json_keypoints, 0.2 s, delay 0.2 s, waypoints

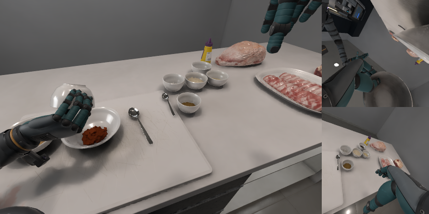R 442 -3 369, 0 0 -100, 100 0 0, 96, tips 15 -12 123, 21 106 124, 4 106 125, -13 107 122, -28 104 102. L 322 356 199, 94 9 32, -9 100 -2, 0, tips 17 -41 123, 21 -54 126, 4 -49 122, -11 -44 120, -28 -50 109. Camera 129 41 431, 69 34 -64, 45 -90 0
{"right": {"points": [441.9, -3.0, 488.9, 383.7, -3.0, 369.0, 499.7, -3.2, 368.8], "thumb": [14.9, -11.9, 123.1], "index": [21.1, 105.6, 124.2], "middle": [3.9, 106.2, 125.3], "ring": [-12.6, 106.7, 121.6], "little": [-28.2, 104.3, 102.2]}, "left": {"points": [208.8, 344.9, 159.7, 320.8, 366.3, 198.5, 322.7, 346.4, 198.9], "thumb": [17.4, -41.3, 123.2], "index": [20.6, -54.1, 125.9], "middle": [3.8, -49.3, 122.4], "ring": [-11.4, -44.4, 119.8], "little": [-28.0, -50.3, 109.3]}}

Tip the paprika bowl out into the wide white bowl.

{"right": {"points": [441.8, -3.0, 489.0, 383.7, -2.9, 369.1, 499.7, -3.1, 369.0]}, "left": {"points": [207.2, 340.9, 175.7, 323.4, 365.3, 195.7, 325.5, 345.5, 197.7], "thumb": [12.0, -67.3, 110.2], "index": [19.3, -30.0, 113.4], "middle": [4.6, -42.1, 117.6], "ring": [-12.3, -45.8, 120.6], "little": [-28.0, -50.3, 109.4]}}
